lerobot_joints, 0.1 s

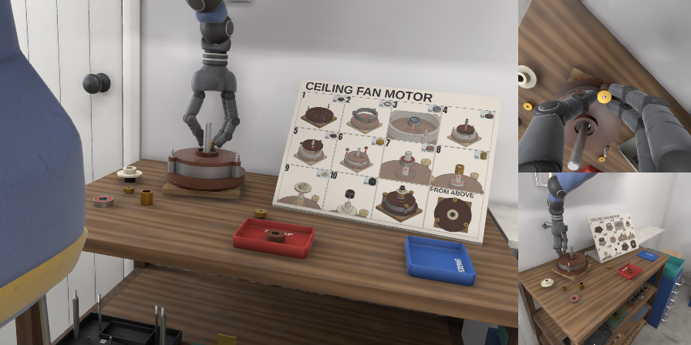R joints 115 -2 -147 73 -38 39 -140, 935 15 103, 0 0 -100, 65 -76 0, 17, tips 0 -24 176, 15 16 178, -15 14 178. Torso joints 683. Base. Camera -189 -428 350, 93 26 -26, 29 -96 7
{"j1.pos": 115.3, "j2.pos": -2.1, "j3.pos": -147.2, "j4.pos": 72.9, "j5.pos": -38.1, "j6.pos": 39.2, "j7.pos": -140.2, "grip.pos": 11, "thumb_x.pos": 0.0, "thumb_y.pos": -24.1, "thumb_z.pos": 176.5, "index_x.pos": 15.2, "index_y.pos": 16.4, "index_z.pos": 177.8, "middle_x.pos": -15.2, "middle_y.pos": 14.3, "middle_z.pos": 178.1, "t1.pos": 683.0, "forward.pos": 0.0, "left.pos": 0.0, "turn_left.pos": 0.0}

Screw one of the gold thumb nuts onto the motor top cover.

{"j1.pos": 115.2, "j2.pos": -2.1, "j3.pos": -147.2, "j4.pos": 72.7, "j5.pos": -38.1, "j6.pos": 39.2, "j7.pos": -140.1, "grip.pos": 9, "thumb_x.pos": 0.0, "thumb_y.pos": -24.2, "thumb_z.pos": 176.4, "index_x.pos": 15.2, "index_y.pos": 12.4, "index_z.pos": 177.8, "middle_x.pos": -15.2, "middle_y.pos": 9.3, "middle_z.pos": 178.1, "t1.pos": 683.0, "forward.pos": 0.0, "left.pos": 0.0, "turn_left.pos": 0.0}
